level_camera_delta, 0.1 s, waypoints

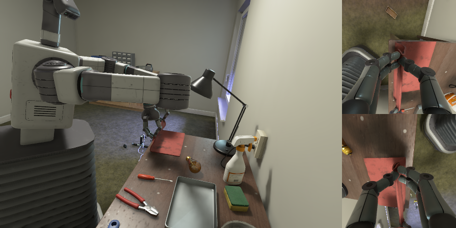R -53 444 856, 18 98 -4, -97 18 17, 0, tips 0 -9 144, 12 5 145, -12 5 146. L -17 445 1089, 17 98 -4, 97 -18 -17, 0, tips 0 8 145, 12 -6 146, -12 -5 146. Camera 1297, 3 35 94, 100 -9 0

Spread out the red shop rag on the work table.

R539511493501500500500t500527484i500481489m500477487 L540510493500500501500t500473483i500522488m500521488
